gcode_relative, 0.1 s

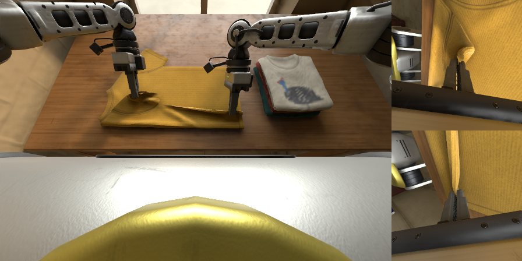R 319 -121 828, -68 0 -73, 73 0 -68, 3. L 386 209 833, -68 0 -73, 73 0 -68, 4. Base. Head 0 69. Camera 96 0 1225, 36 0 -93, 0 -100 0

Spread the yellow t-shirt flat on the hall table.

T1 G91 G1 X-0.9 Y-0.3 Z2.0 A0.0 B0.0 C0.0 S18.1
T2 G91 G1 X-1.1 Y0.4 Z1.0 A0.0 B0.0 C0.0 S13.4
